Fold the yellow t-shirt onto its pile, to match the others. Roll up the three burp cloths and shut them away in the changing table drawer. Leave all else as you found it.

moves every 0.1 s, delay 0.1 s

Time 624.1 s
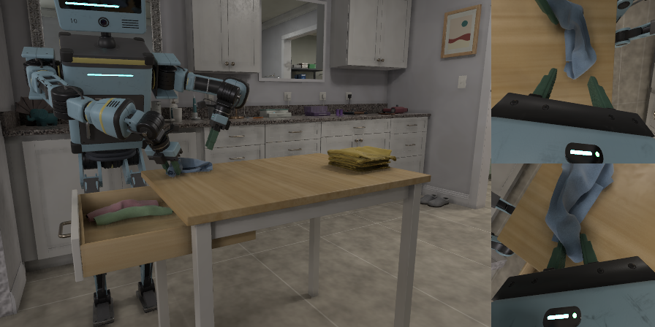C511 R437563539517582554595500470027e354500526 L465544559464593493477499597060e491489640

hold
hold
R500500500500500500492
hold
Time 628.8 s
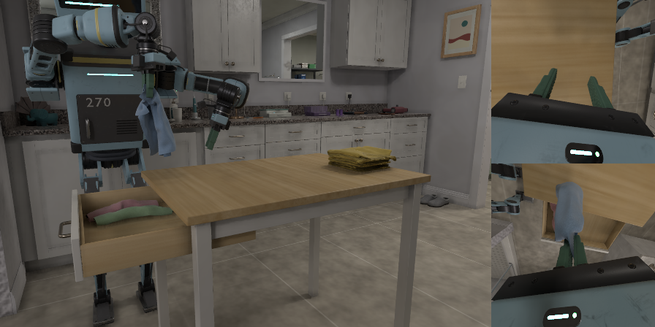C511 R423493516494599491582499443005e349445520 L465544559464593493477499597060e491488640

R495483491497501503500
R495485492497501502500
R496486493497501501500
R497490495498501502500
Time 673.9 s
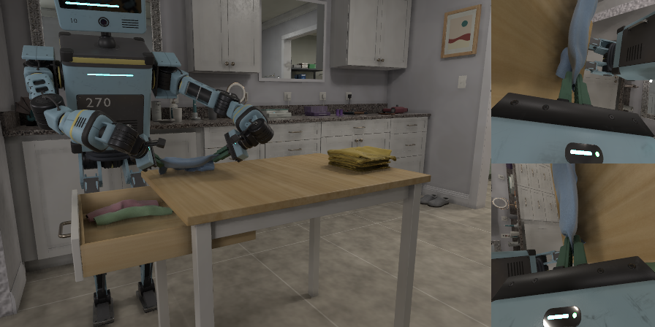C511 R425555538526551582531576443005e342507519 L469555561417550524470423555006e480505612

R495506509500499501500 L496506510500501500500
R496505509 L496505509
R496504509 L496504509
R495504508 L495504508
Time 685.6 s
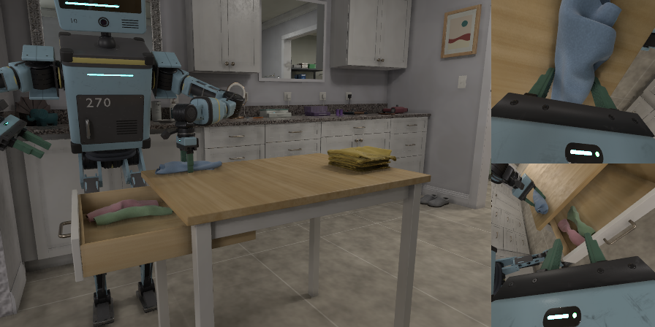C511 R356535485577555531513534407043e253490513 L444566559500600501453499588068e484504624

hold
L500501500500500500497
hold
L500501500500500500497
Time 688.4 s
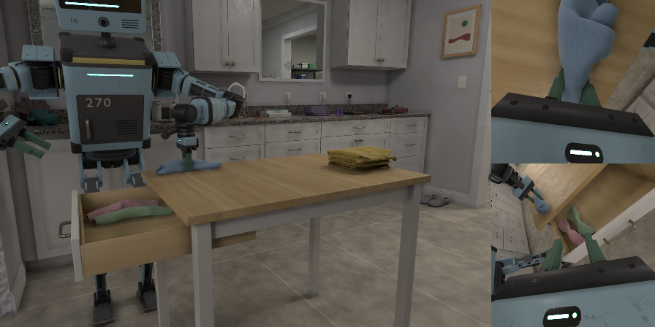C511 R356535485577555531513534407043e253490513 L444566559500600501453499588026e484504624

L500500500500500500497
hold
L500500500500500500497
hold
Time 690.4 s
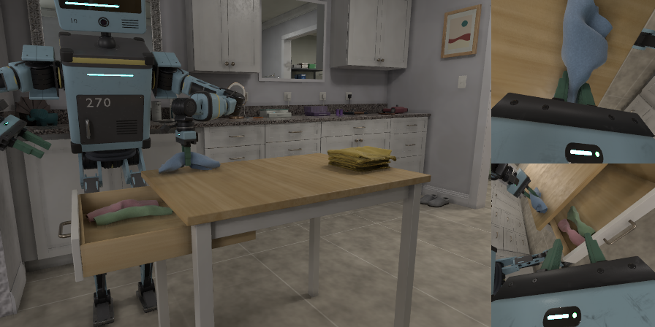C511 R356535485577555531513534407043e253490513 L444559559500600501453499588016e485501623

L500486499
L500487499
L499487497
L498486496
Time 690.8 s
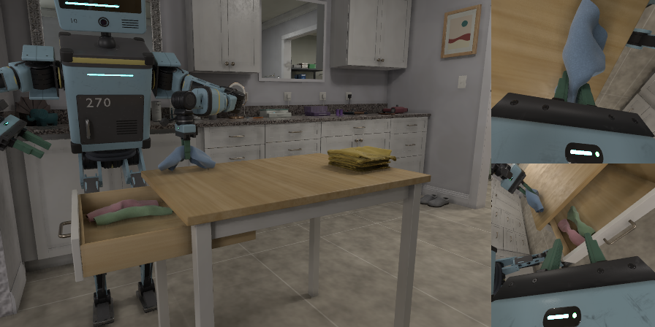C511 R356535485577555531513534407043e253490513 L444553558500600501453499588016e486499622

L496485493
L495484491
L494484489499500499500
L494484487
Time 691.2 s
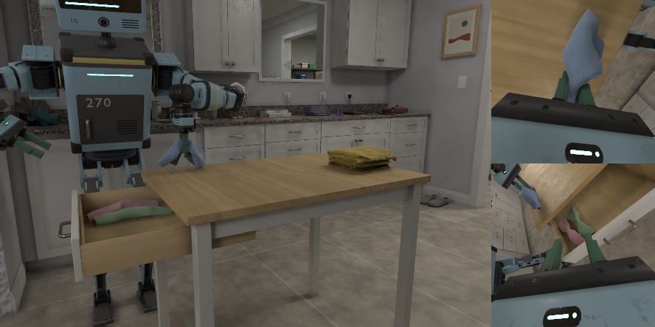C511 R356535485577555531513534407043e253490513 L442546555500600501453499588016e485497617

L493484486499500499500
L492485485
L492486484499500500500
L492489484498500499500
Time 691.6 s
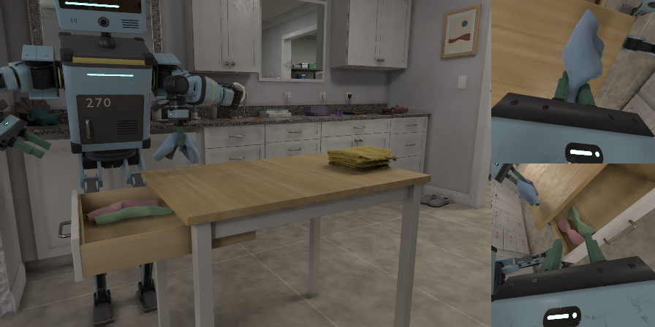C511 R356535485577555531513534407043e253490513 L439539548501600500453501588016e483495610

L492491484498500499500
L491494483
L490496481498500499500
L490497481
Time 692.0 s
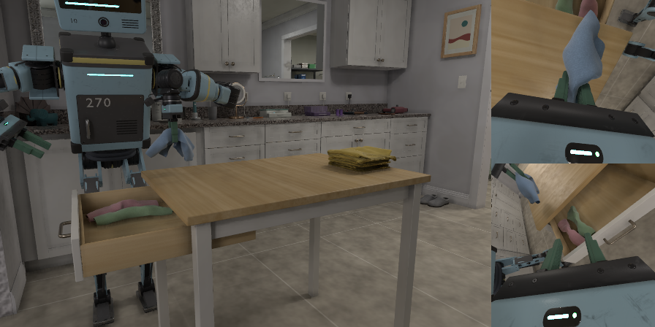C511 R356535485577555531513534407043e253490513 L436535541502600497453503588016e479495602

L488498479498500499500
L487498477
L487498476498500499500
L486499475498500499500
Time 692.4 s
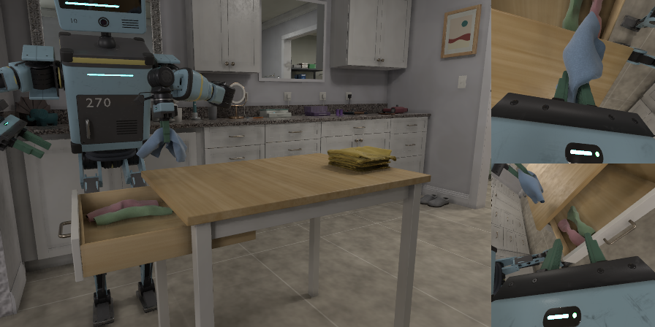C511 R356535485577555531513534407043e253490513 L430535531504600495453506588016e474494593

L485499474498500499500
L486499474497500499500
L486499474
L487499475498500499500
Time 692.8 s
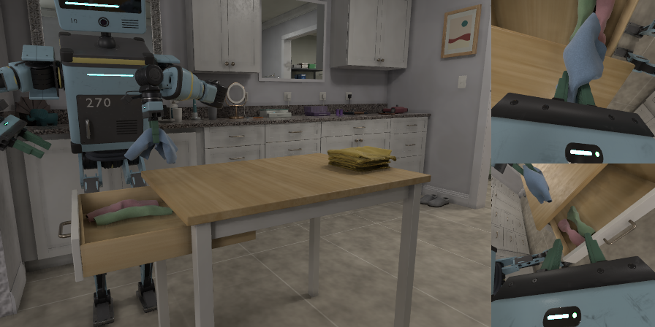C511 R356535485577555531513534407043e253490513 L424534520505600492453510588016e466493584

L487500475498500499500
L487500476498500499500
L487501477498500499500
L488503478498500499500
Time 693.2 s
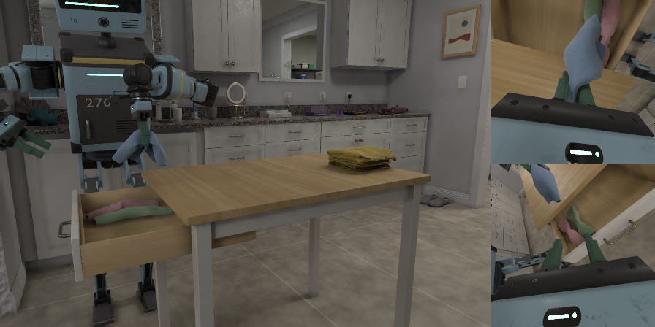C511 R356535485577555531513534407043e253490513 L419534509507599490453512587016e458491576

L489505479498500499500
L489506478498500499500
L489508478498500499500
L489510478498500500500
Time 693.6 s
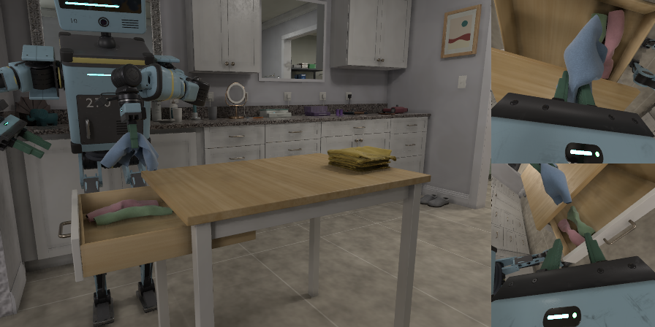C511 R356535485577555531513534407043e253490513 L414537499508599488453515587016e449491570

L489510479497500500500
L490510480
L491509483498501499500
L492508485
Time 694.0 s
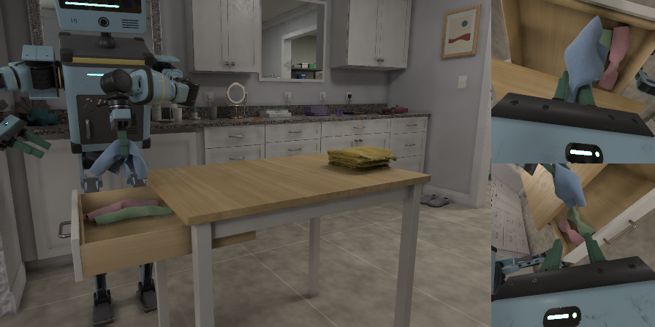C511 R356535485577555531513534407043e253490513 L410541490509599485453517587016e441491566

L494507488499500499500
L495505490
L497502494499500500500
hold
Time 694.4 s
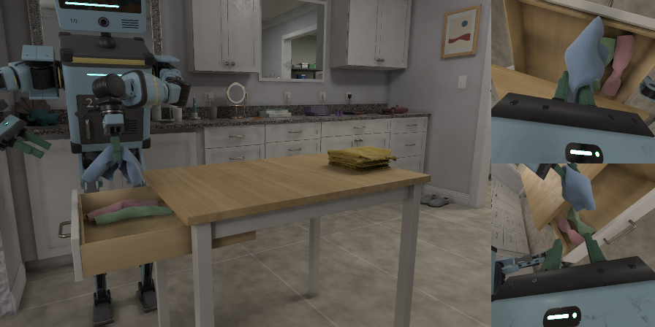C511 R356535485577555531513534407043e253490513 L407544485510598484454519587016e435491564

hold
hold
hold
hold
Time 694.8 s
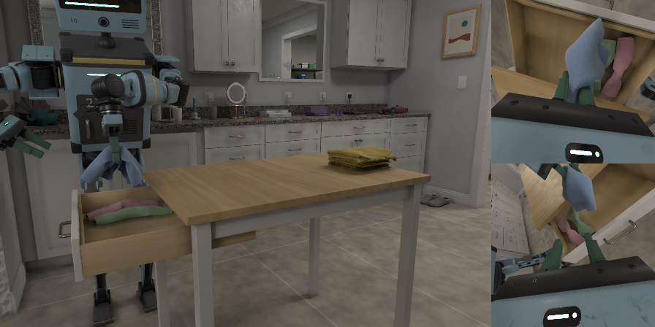C511 R356535485577555531513534407043e253490513 L407544485510598483454519587016e435491564

hold
hold
hold
hold
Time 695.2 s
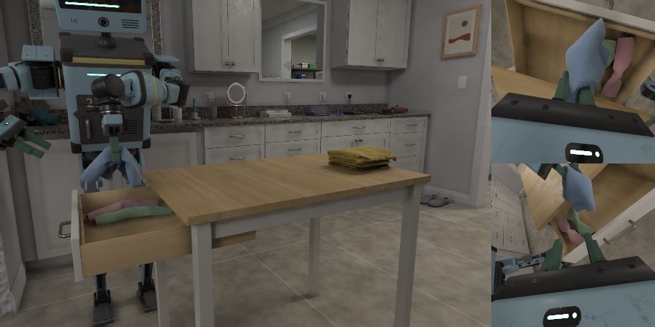C511 R356535485577555531513534407043e253490513 L407544485510598483454519587016e435491564

hold
hold
hold
hold
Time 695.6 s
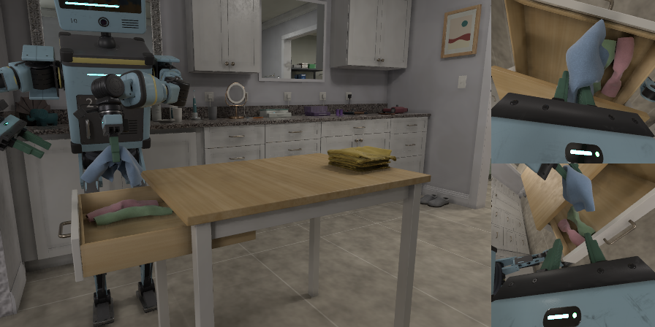C511 R356535485577555531513534407043e253490513 L407544485510598483454519587016e435491564

hold
L501503497499500498500
L503506494497500497500
L504508493496500497500
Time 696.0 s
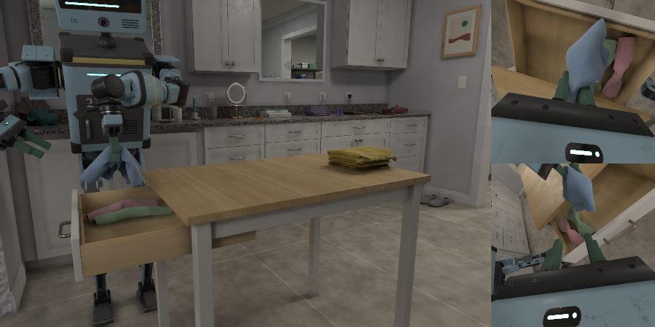C511 R356535485577555531513534407043e253490513 L407545484511598482454521586016e435491564

L506510492496499497500
L506511491496499496500
L505511490496500496500
L505511490496500496500
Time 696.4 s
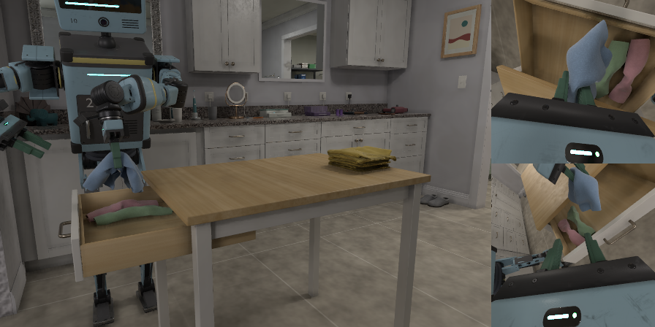C511 R356535485577555531513534407043e253490513 L410549481517596477455528584016e433492564

L506512491496500497500
L506512491497500497500
L505511492497499497500
L505511492497499497500
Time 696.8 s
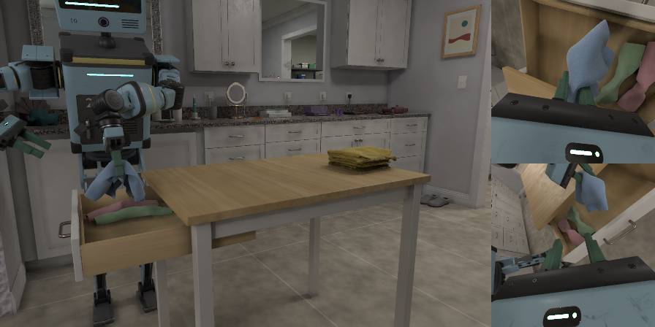C511 R356535485577555531513534407043e253490513 L412554477521594472456535583016e429494563

L506511493497499497500
L506512493498500497500
L506512493498500497500
L506512494498499497500
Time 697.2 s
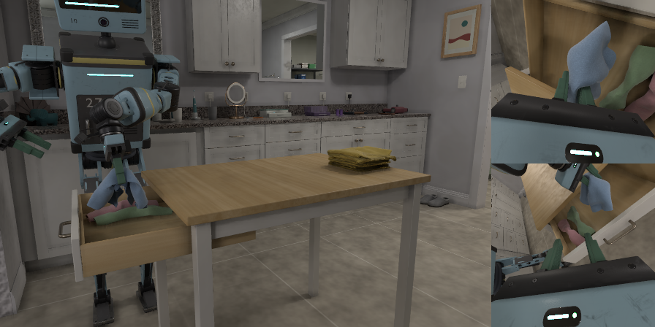C511 R356535485577555531513534407043e253490513 L415559473526592469457540581016e425496563

L505512494498499497500
L506512495
L506511496499500498500
L507511498498499497500
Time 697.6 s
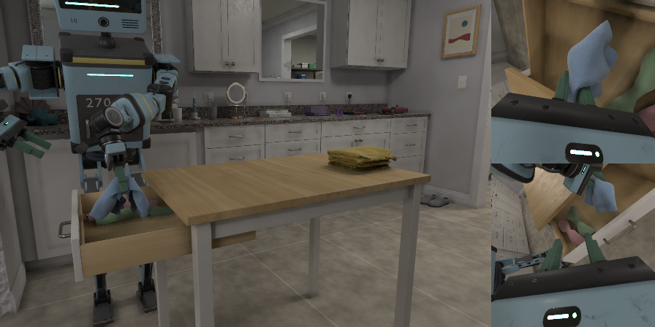C511 R356535485577555531513534407043e253490513 L418565471530590467458543580016e419497562

L507510499498499497500
L509510500499499498500
L509510501499499498500
L509510502
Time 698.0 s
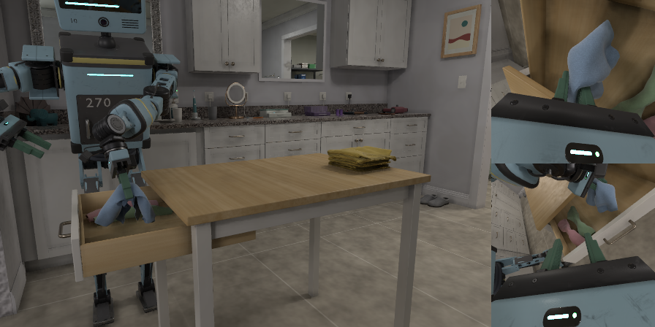C511 R356535485577555531513534407043e253490513 L421569471533588466458546578016e417500563

L509509503500500499500
L508508504500500499500
L507507504
L506506504
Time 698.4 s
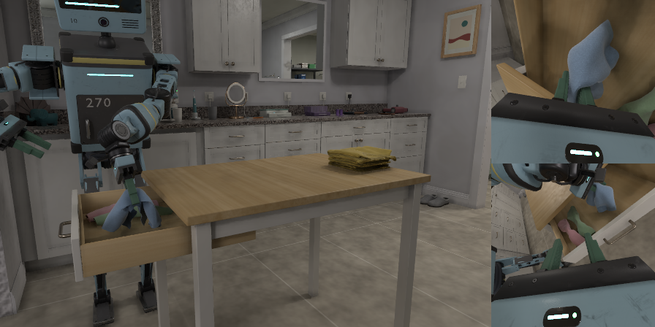C511 R356535485577555531513534407043e253490513 L425573472535587466459547578016e420502564

L505506504
L504505504
L503503503
hold
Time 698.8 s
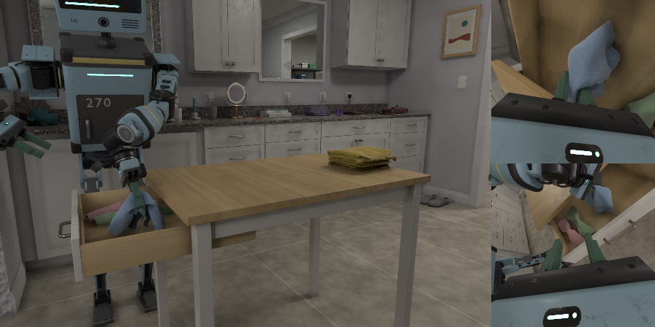C511 R356535485577555531513534407043e253490513 L427575474535587466459547578016e423503565

L501501501
hold
hold
hold
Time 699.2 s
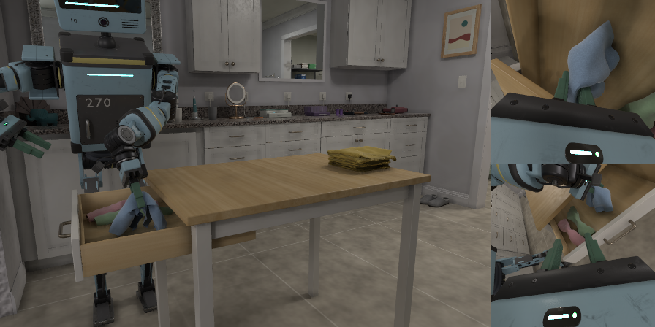C511 R356535485577555531513534407043e253490513 L427576474535587466459547578016e423503565

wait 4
L499500500499500501500
L497501500499501502500
L496502500499502503500
L496502500499502503500
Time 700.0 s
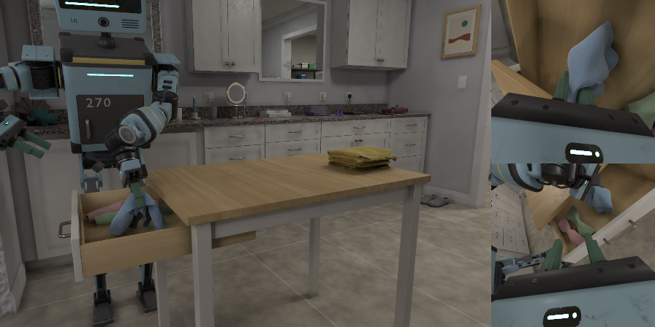C511 R356535485577555531513534407043e253490513 L426576474532588464459547578016e425504566

L496502501499501503500
L495502501498501503500
L495503500498502503500
L496503500499502503500
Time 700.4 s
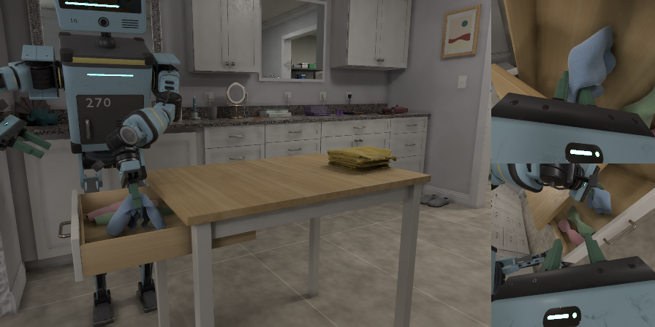C511 R356535485577555531513534407043e253490513 L424577475527588461458547578016e428505567

L495503501499502503500
L494504501499502503500
L494504501499502503500
L494504501498502504500
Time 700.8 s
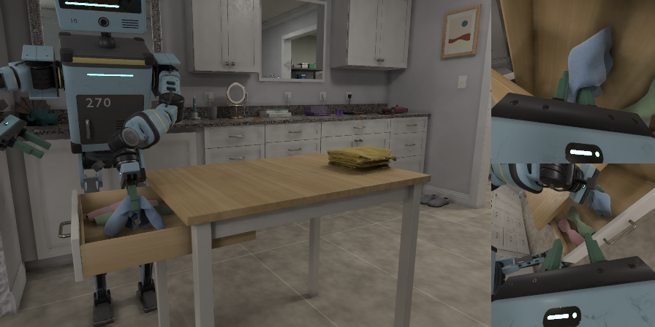C511 R356535485577555531513534407043e253490513 L422579475522589459459547578016e430506568

L494504502498502504500
L495504502499502503500
L495504501499502503500
L496504501499501503500
